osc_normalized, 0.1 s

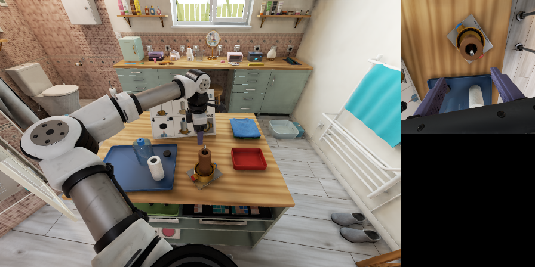R 717 -45 261, 1 0 -100, -100 -9 -1, 75. Base. Head -6 40. Camera 254 -8 658, 76 -8 -64, -10 -100 0

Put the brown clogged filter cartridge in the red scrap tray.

[-0.018, -0.045, -0.099, 0.000, 0.000, 0.000, -0.35, 0.000, 0.000, 0.000, 0.000, 0.000]
